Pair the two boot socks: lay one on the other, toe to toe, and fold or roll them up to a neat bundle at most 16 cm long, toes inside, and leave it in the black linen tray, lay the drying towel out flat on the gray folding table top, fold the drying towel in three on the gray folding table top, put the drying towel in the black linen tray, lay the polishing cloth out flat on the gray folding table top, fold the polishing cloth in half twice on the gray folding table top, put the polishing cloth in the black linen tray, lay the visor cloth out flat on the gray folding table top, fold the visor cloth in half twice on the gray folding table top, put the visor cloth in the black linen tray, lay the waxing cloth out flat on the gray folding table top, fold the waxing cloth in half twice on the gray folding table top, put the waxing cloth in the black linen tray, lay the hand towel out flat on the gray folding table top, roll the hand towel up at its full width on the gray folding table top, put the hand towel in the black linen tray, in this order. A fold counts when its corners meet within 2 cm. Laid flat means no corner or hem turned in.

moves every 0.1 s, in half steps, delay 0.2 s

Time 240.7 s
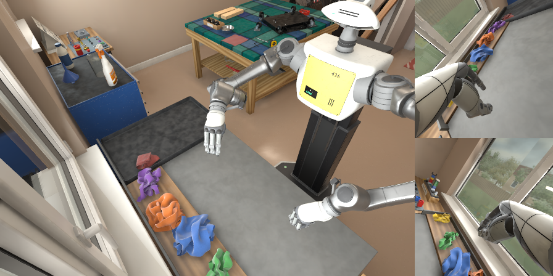C547 R496672393486587453479451415000t519552633i525560635m506552634r489555632e503687513 L572725348498600499600502502023t514477634i517421636m507453580r489456572e664621334

R499502504t501513494
Rt501513494
Rt501513494 L500498503
Rt501513494
Rt501513494
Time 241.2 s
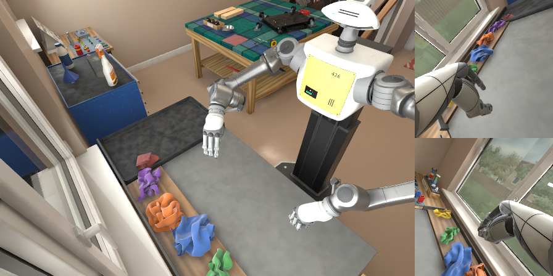C547 R494675393486588455478453414000t519552632i525560635m506552634r489555632e503687514 L572725348498600499600502502023t514477634i517421636m507453580r489456572e664621334

R499502504t501518492i498488495m500497498
R495512507503500500500t502520490i498486494m500496498
R492524511508502499500t502521490
R487540515512504496500t502520490
R482554519513506495500t502519490
R478558521516506494500t502519490
